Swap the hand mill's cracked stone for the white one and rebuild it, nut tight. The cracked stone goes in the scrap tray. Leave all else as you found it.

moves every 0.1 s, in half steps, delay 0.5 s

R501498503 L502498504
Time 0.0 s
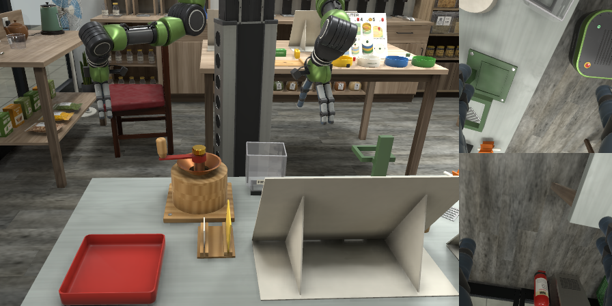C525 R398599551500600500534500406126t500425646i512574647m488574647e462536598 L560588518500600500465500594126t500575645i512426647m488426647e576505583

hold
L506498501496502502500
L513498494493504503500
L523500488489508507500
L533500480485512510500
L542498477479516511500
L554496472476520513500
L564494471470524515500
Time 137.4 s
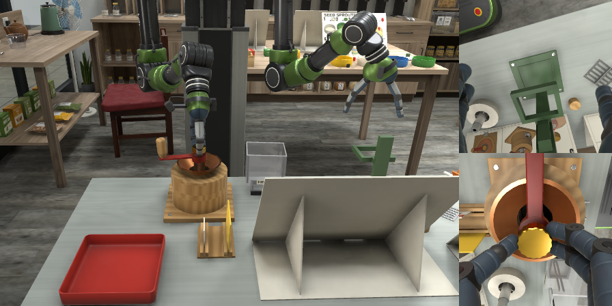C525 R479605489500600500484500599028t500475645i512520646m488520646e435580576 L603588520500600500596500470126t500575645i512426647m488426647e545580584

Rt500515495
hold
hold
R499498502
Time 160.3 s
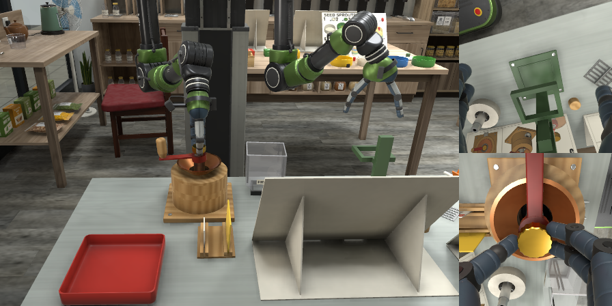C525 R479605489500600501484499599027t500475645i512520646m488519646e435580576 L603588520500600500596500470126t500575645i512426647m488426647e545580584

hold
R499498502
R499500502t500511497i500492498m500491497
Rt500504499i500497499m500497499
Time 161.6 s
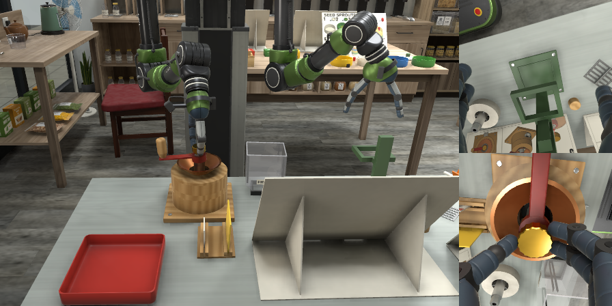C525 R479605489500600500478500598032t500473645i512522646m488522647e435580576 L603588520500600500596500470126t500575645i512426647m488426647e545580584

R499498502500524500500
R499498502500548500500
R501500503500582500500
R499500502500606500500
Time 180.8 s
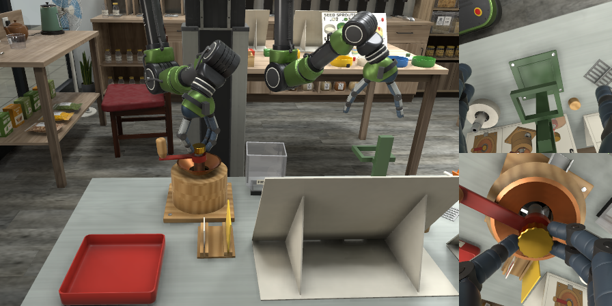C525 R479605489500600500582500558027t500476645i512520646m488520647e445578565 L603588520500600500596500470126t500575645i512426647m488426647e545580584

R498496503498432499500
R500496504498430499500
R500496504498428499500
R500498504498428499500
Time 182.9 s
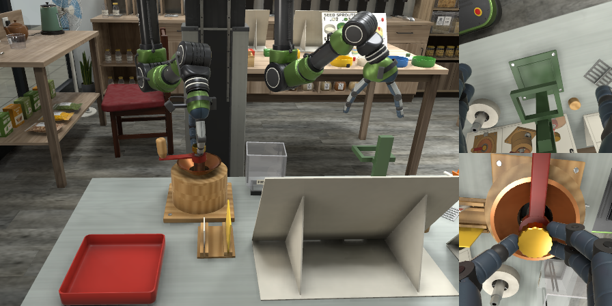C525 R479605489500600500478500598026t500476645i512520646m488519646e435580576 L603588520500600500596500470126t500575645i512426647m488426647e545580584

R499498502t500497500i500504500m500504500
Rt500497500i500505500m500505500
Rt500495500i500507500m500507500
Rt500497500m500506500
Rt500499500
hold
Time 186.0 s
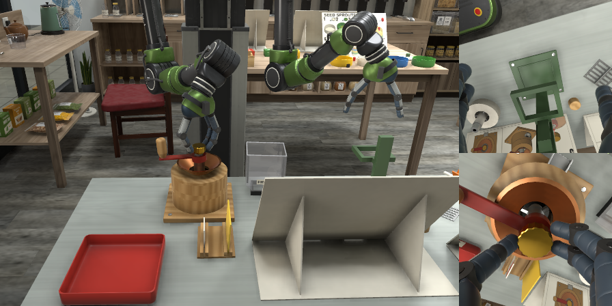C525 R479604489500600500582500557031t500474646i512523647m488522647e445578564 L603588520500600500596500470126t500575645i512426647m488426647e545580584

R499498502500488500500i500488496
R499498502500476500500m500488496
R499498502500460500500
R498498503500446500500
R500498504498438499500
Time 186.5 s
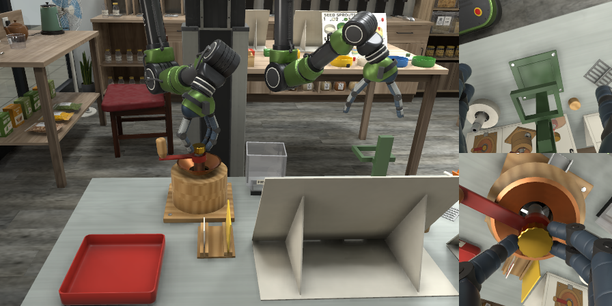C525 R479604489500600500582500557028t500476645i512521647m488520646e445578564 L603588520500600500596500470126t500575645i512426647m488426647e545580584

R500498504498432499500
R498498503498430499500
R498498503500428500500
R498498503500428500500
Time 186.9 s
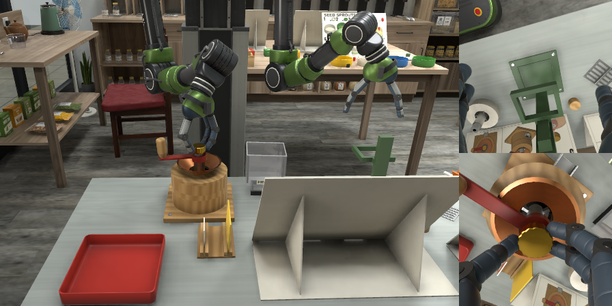C525 R479605489500600500572500570027t500476645i512520646m488520646e444578566 L603588520500600500596500470126t500575645i512426647m488426647e545580584

R499498502500430500500
R499498502498436499500
R499498502498442499500
R498498503498452499500
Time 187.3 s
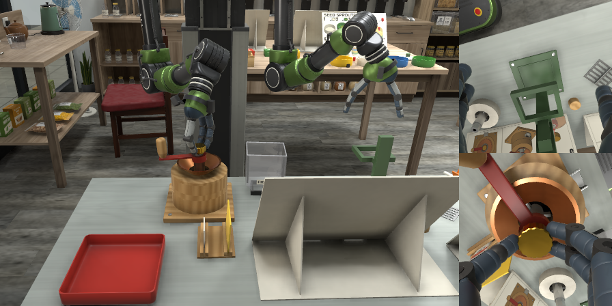C525 R479605489500600500539500592027t500476645i512520646m488520646e440579571 L603588520500600500596500470126t500575645i512426647m488426647e545580584

R498498503498460499500
R498496503
R499496502501488498500
R501494503
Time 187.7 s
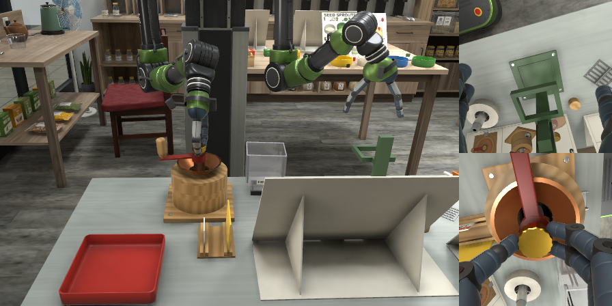C525 R479605489500600500500500600027t500476645i512520646m488520646e436580574 L603588520500600500596500470126t500575645i512426647m488426647e545580584

hold
hold
hold
hold
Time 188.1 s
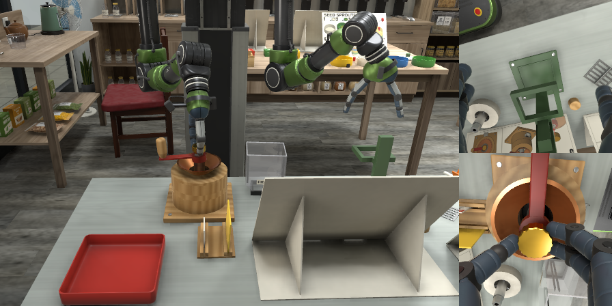C525 R479604489500600500480500598027t500476645i512520646m488520646e435580576 L603588520500600500596500470126t500575645i512426647m488426647e545580584

R499498502
Rt500511497i500492498m500492498
Rt500504499i500497499m500497499
Rt500499500i500501500m500501500
Rt500498500i500502500m500502500
Rt500497500i500503500m500503500
Rt500496500i500504500m500504500
Rt500495500i500507500m500507500
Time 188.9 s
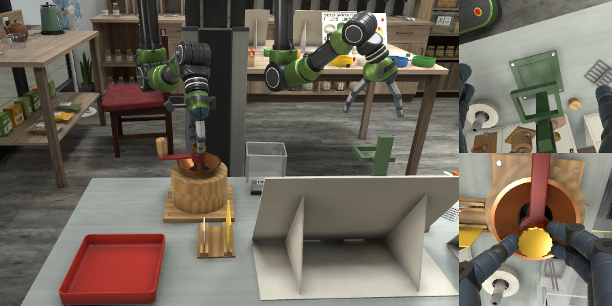C525 R479604489500600500479500598027t500476645i512520646m488520646e435580576 L603588520500600500596500470126t500575645i512426647m488426647e545580584

Rt500498500
Ri500504500
hold
R499500502500504500500
R499500502500522500500
R498500503500548500500
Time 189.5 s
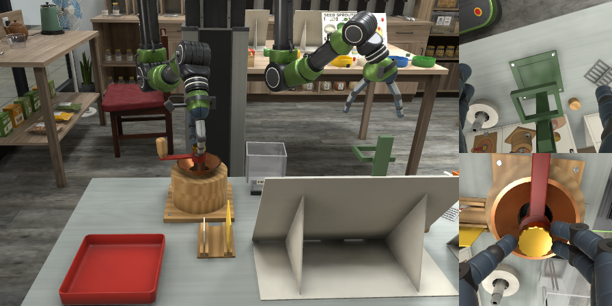C525 R479604489501600500479500598037t500471645i512525647m488525646e435580576 L603588520500600500596500470126t500575645i512426647m488426647e545580584

R498500503500580500500
R498498503499606502500
R500498500499622502500
R500498500499626502500
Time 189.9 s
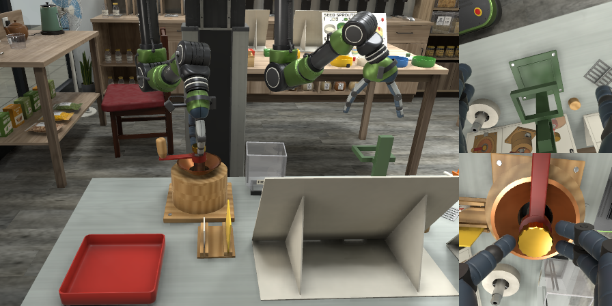C525 R479604489501600500479500598042t500470645i512529647m488529646e435580576 L603588520500600500596500470126t500575645i512426647m488426647e545580584

R500498500499610502500
R502496501499588502500
R500496500500554500500
R499498502
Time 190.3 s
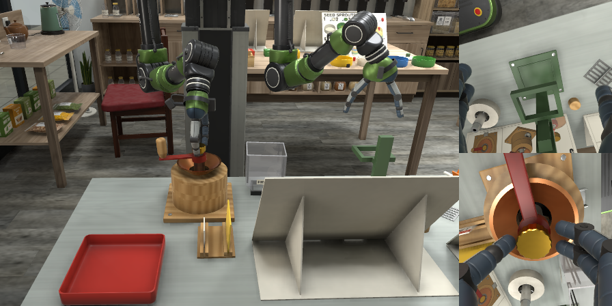C525 R479605489501600501518499598042t500470645i512529647m488529646e437580574 L603588520500600500596500470126t500575645i512426647m488426647e545580584

hold
R499498502502502501500
R499498502
Rt500504500i500495500m500495500
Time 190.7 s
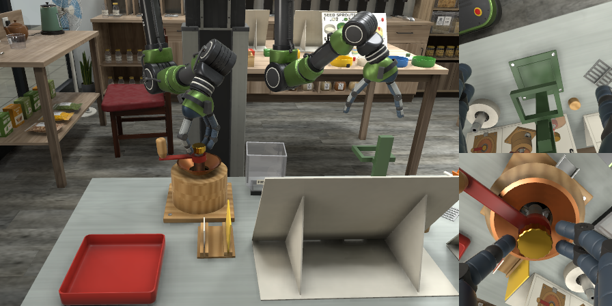C525 R479604489501600500575500567042t500470645i512529647m488529646e443578566 L603588520500600500596500470126t500575645i512426647m488426647e545580584

R499500502500500500500
Rt500504500i500495500
Rt500501500i500495500m500495500
Rt500499500i500495500m500495500
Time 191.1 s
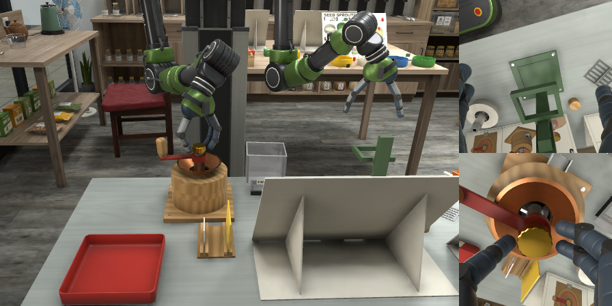C525 R479604489501600500582500557042t500470645i512529647m488529646e445578565 L603588520500600500596500470126t500575645i512426647m488426647e545580584

Ri500495500
Ri500495500m500495500
Ri500499500m500500501
Rt500506499i500495499m500496499
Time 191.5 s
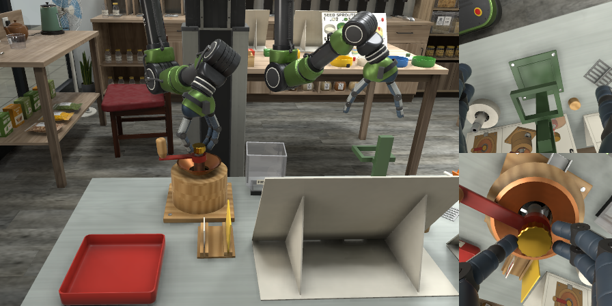C525 R479604489500600500582500557035t500473645i512525647m488525646e445578564 L603588520500600500596500470126t500575645i512426647m488426647e545580584

Rt500512497i500491497m500492497
Rt500516495i500488495m500488495
Rm500489496
R498498503500494500500i500487495m500488496
R498498503500482500500t500514496i500487496
R498498503500468500500
R498498503498452499500
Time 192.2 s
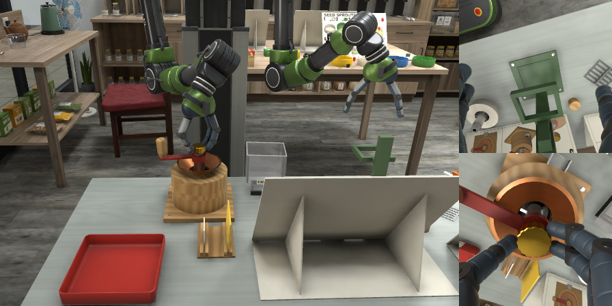C525 R479604489500600500582500557029t500474645i512520647m488520646e445578564 L603588520500600500596500470126t500575645i512426647m488426647e545580584

R498498503498442499500
R496498502498434499500
R497500501500430500500
R497500501500428500500
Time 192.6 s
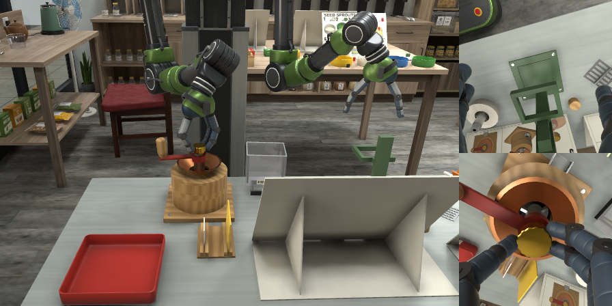C525 R479604489500600500578500562028t500475645i512520646m488519646e444578565 L604588520500600500596500470126t500575645i512426647m488426647e545580584

R499500502498428499500
R499498502498430499500
R497498501498432499500
R499498502498438499500
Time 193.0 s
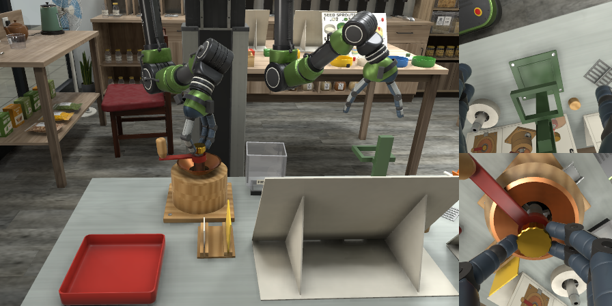C525 R479604489500600500553499585027t500475645i512519646m488519646e441579569 L603588520500600500596500470126t500575645i512426647m488426647e545580584

R499500502498446499500
R499498502498456499500
R497498501500470500500
R497496501500484500500
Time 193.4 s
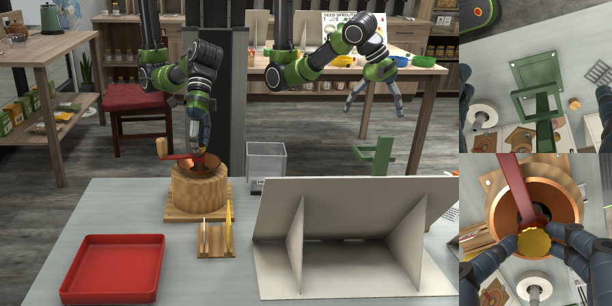C525 R479604489500600501514499599027t500475645i512519646m488519646e437579573 L603588520500600500596500470126t500575645i512426647m488426647e545580584

R499494502
hold
hold
hold
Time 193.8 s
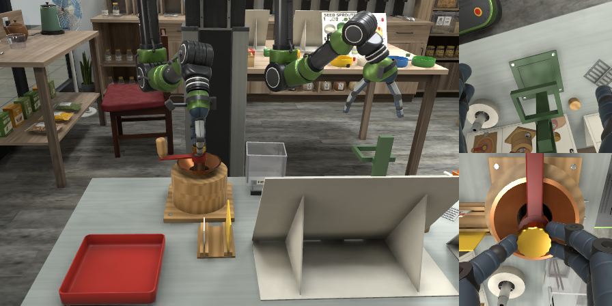C525 R479604489500600500483500599027t500475645i512519646m488519646e435580576 L603588520500600500596500470126t500575645i512426647m488426647e545580584

hold
hold
R499494502
R499490502
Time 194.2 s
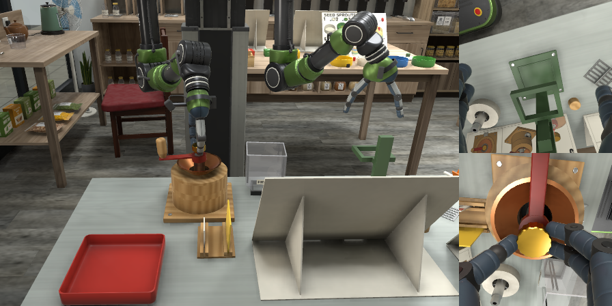C525 R479604489500600500479500598027t500475645i512519646m488519646e435580576 L603588520500600500596500470126t500575645i512426647m488426647e545580584

R499486502
R499482502
R497478501
R498472499
R498464499
R499458502
R499452502
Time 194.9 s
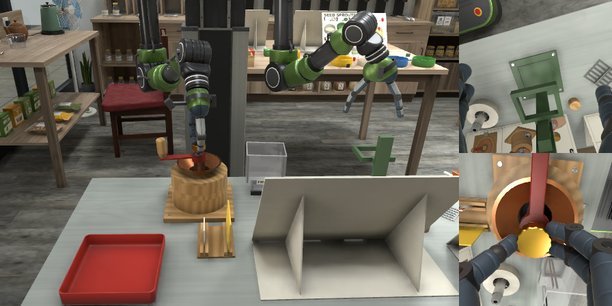C525 R479603489500600500479500598027t500475645i512519646m488519646e435580576 L603588520500600500596500470126t500575645i512426647m488426647e545580584

R500452504
R500456504
R499464502
R499476502
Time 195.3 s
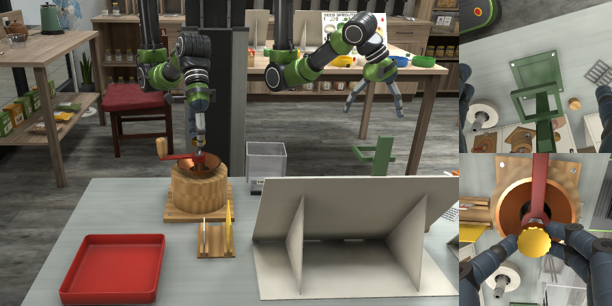C525 R479599489500600500479500598027t500475645i512519646m488519646e436580574 L603588520500600500596500470126t500575645i512426647m488426647e545580584

hold
hold
hold
hold
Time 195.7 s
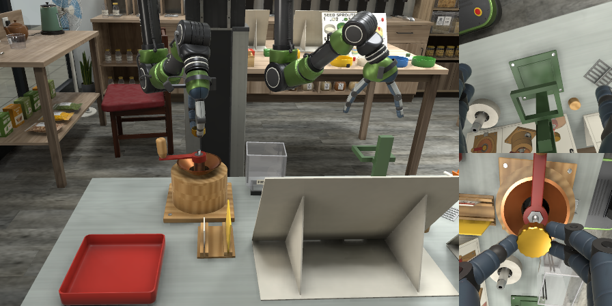C525 R479591489500600500479500598027t500475645i512519646m488519646e438579571 L603588520500600500596500470126t500575645i512426647m488426647e545580584

R486498496500506500500
R473498491500512500500
R453496481500522500500
R438496474498530499500
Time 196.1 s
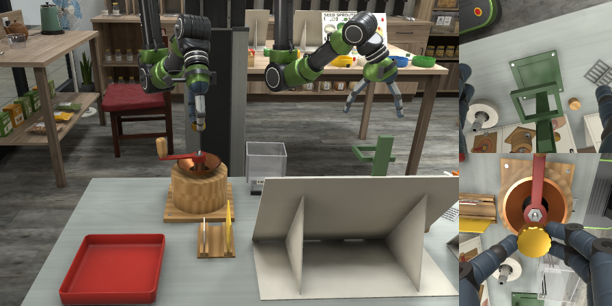C525 R479588489500600500479500598027t500475645i512519646m488519646e439579569 L603588520500600500596500470126t500575645i512426647m488426647e545580584

R429496471498536499500
R425498469500538500500
R419498467500538500500
R418498466500536500500
R415498467499534502500
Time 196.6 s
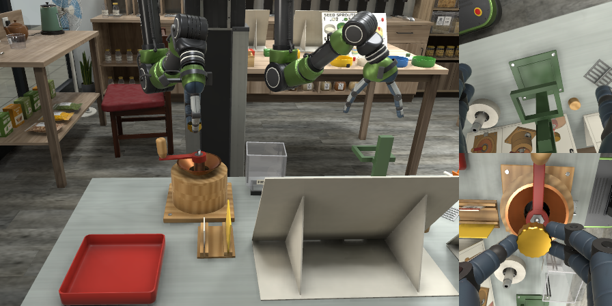C525 R475588487500600500485500599027t500475645i512519646m488519646e439579569 L603588520500600500596500470126t500575645i512426647m488426647e545580584

R415500467499530502500
R416506465499526502500
R415510463500522500500
R416518465500520500500
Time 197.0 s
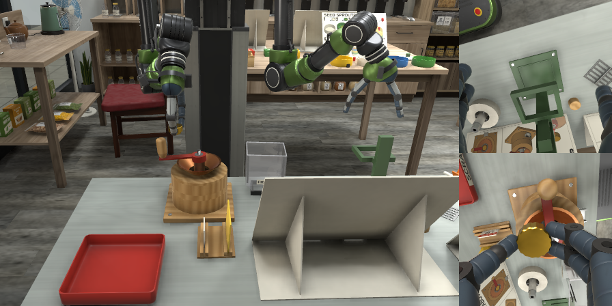C525 R463588482501600500506500600027t500475645i512519646m488519646e438579567 L603588520500600500596500470126t500575645i512426647m488426647e545580584

R416524468500518500500
R418530469499516502500
R420534470499514502500
R424540470499514502500
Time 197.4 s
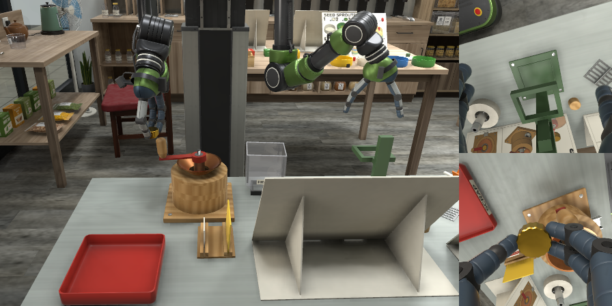C525 R449588476501600500525500597027t500475645i512519646m488519646e436578564 L603588520500600500596500470126t500575645i512426647m488426647e545580584

R426546472499514502500
R429552474499512502500
R431558475499512502500
R438562479500512500500
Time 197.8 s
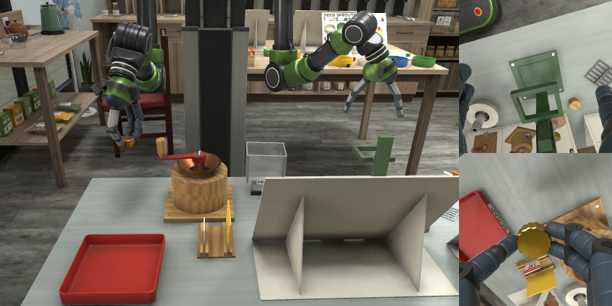C525 R435592469501600501535499594027t500475645i512519646m488519646e434578561 L603588520500600500596500470126t500575645i512426647m488426647e545580584

R448568482498512499500
R463576487497510501500
R478584494499508502500
R491588499499506502500
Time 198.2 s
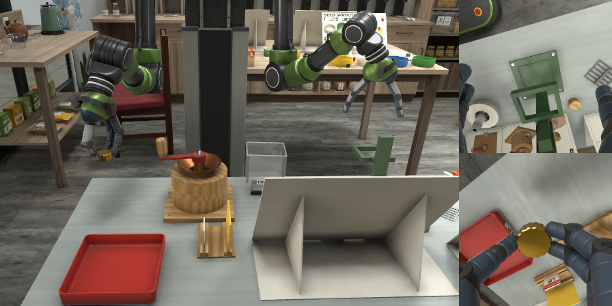C525 R422600464501600500543499591027t500475645i512519646m488519646e432578560 L603588520500600500596500470126t500575645i512426647m488426647e545580584

R496590502
R499590502498504499500
R501590503500504500500
R501582503
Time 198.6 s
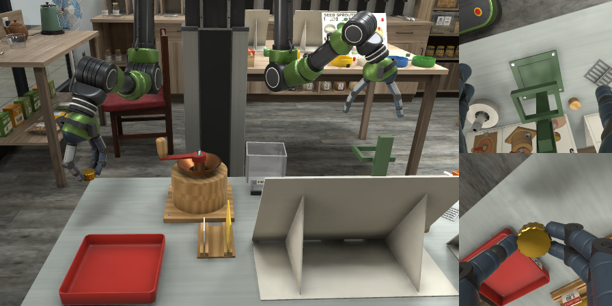C525 R413612460501600500549499587027t500475645i512519646m488519646e430577559 L603588520500600500596500470126t500575645i512426647m488426647e545580584

R501572503
R499554502
R498538503
R498520503
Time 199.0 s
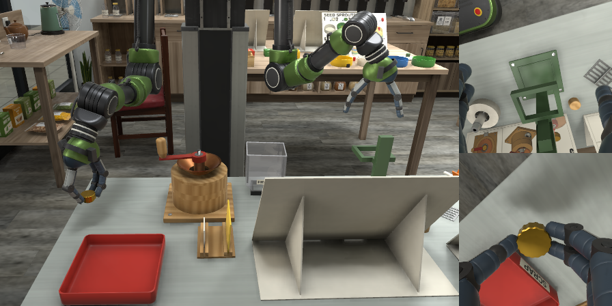C525 R411627460501600500551499586027t500475645i512519646m488519646e430578561 L603588520500600500596500470126t500575645i512426647m488426647e545580584

hold
hold
hold
hold
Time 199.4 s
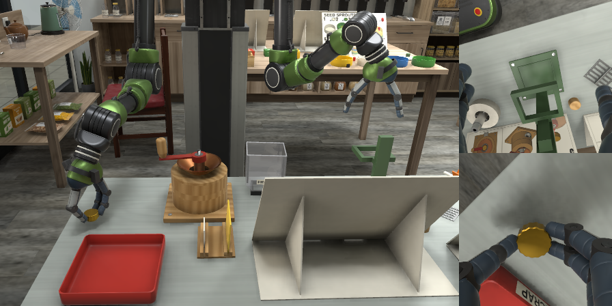C525 R412640460501600501552499585027t500475645i512519646m488519646e430578560 L603588520500600500596500470126t500575645i512426647m488426647e545580584

hold
R502498501
hold
hold
R500496500
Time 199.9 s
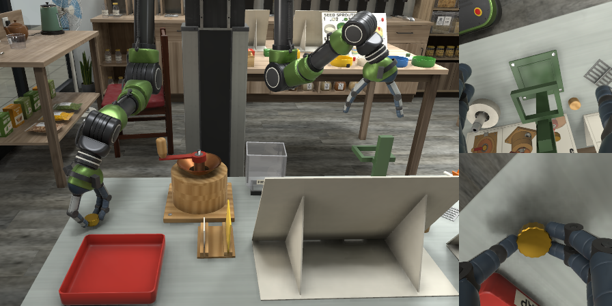C525 R411643460500600501552499585027t500475645i512519646m488519646e430578560 L603588520500600500596500470126t500575645i512426647m488426647e545580584

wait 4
R501502503
R501504503
R501508503
R500508500
R500508500
R499506502
R499506502
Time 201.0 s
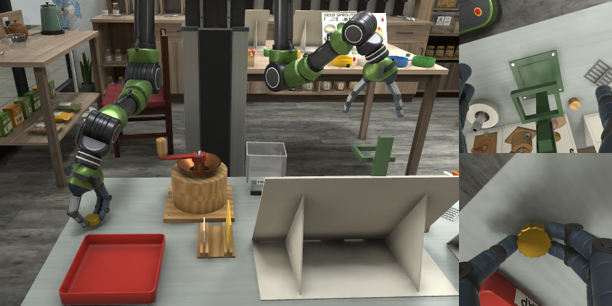C525 R412643460500600501552499585027t500475645i512519646m488519646e430578560 L603588520500600500596500470126t500575645i512426647m488426647e545580584

R499506502
R499506502
R499498502
hold
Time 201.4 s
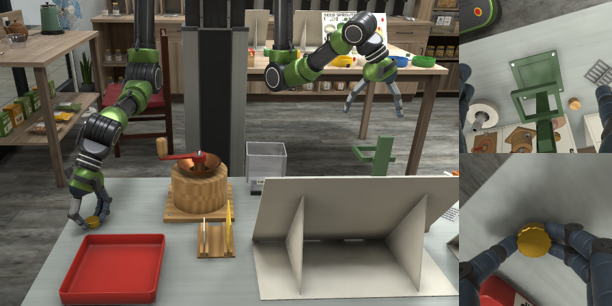C525 R412645460500600501552499585027t500475645i512519646m488519646e430578560 L603588520500600500596500470126t500575645i512426647m488426647e545580584

hold
hold
hold
hold
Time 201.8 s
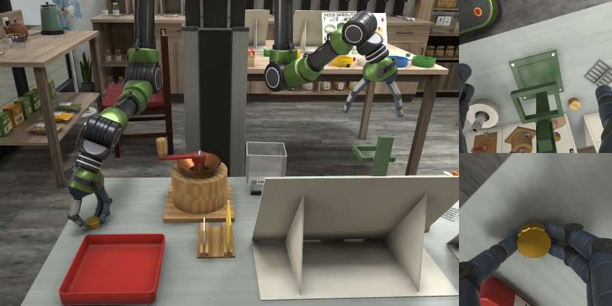C525 R412646460500600500552499585027t500475645i512519646m488519646e430577560 L603588520500600500596500470126t500575645i512426647m488426647e545580584

Rt500509498i500493498m500493498
Rt500501500i500499500m500499500
Rt500499500i500501500m500501500
Rt500498500i500502500m500503500
Rt500497500i500503500m500504500
Rt500494500i500509500m500509500
Rt500492500i500511500m500510500
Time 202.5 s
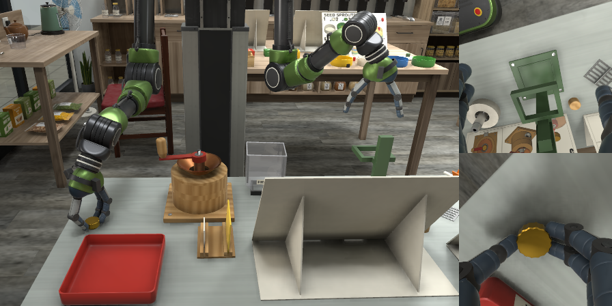C525 R411645460500600501552499585028t500474645i512520647m488519646e430578560 L603588520500600500596500470126t500575645i512426647m488426647e545580584

Rt500495500
Rt500499500i500505500
hold
R501496503t500498500i500503500m500504500
R501490503
R501482503t500493500i500507500m500507500
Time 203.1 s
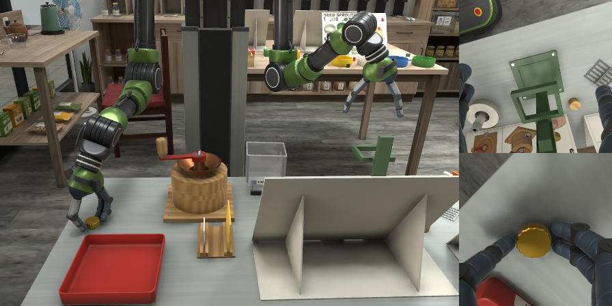C525 R411646460500600501552499585042t500468645i512527647m488527646e430578560 L603588520500600500596500470126t500575645i512426647m488426647e545580584

R502472501t500493500i500508500m500508500
R500462500i500506500m500506500
R500448500t500489500i500512500m500512500
R499436502t500495500i500505500m500506500
